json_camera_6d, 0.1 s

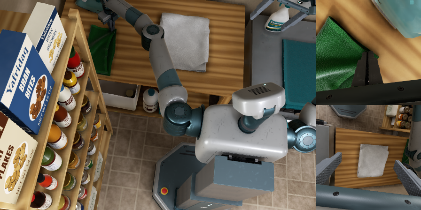R 412 -311 1164, -36 31 88, -93 -24 -29, 128. L -263 -439 1788, -8 34 94, 72 -63 29, 3. Camera 2403, 5 -36 -93
{"right": {"position": [0.412, -0.311, 1.164], "rotation": [-0.122, 0.921, -0.369, -0.926, -0.239, -0.292], "gripper": 0.128}, "left": {"position": [-0.263, -0.439, 1.788], "rotation": [-0.691, -0.696, 0.195, 0.719, -0.632, 0.288], "gripper": 0.003}}

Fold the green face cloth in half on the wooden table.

{"right": {"position": [0.411, -0.311, 1.164], "rotation": [-0.122, 0.922, -0.369, -0.926, -0.240, -0.293], "gripper": 0.128}, "left": {"position": [-0.262, -0.439, 1.791], "rotation": [-0.692, -0.695, 0.195, 0.718, -0.634, 0.287], "gripper": 0.000}}
